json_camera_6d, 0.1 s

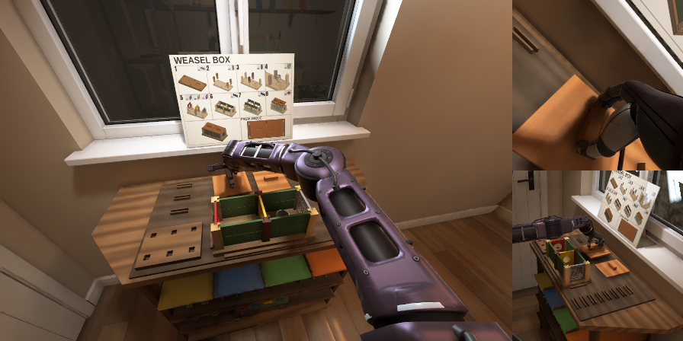R -100 38 697, 0 80 59, -27 -57 77, 55, tips 13 6 104, 20 73 105, 5 73 105, -8 33 49, -18 34 44. Base. Head -12 36. Camera 510, 0 -81 -59
{"arm": {"position": [-0.100, 0.038, 0.697], "rotation": [-0.963, 0.159, -0.220, -0.271, -0.572, 0.774], "gripper": 0.055, "thumb": [0.013, 0.006, 0.104], "index": [0.020, 0.073, 0.105], "middle": [0.005, 0.073, 0.105], "ring": [-0.008, 0.033, 0.049], "little": [-0.018, 0.034, 0.044]}, "base": [0.000, 0.000, 0.000], "head": [-0.214, 0.630]}

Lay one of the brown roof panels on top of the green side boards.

{"arm": {"position": [-0.096, 0.006, 0.659], "rotation": [-0.938, 0.202, -0.281, -0.346, -0.557, 0.755], "gripper": 0.040, "thumb": [0.014, 0.025, 0.103], "index": [0.019, 0.063, 0.105], "middle": [0.005, 0.064, 0.104], "ring": [-0.008, 0.034, 0.048], "little": [-0.018, 0.034, 0.043]}, "base": [0.000, 0.000, 0.000], "head": [-0.214, 0.630]}
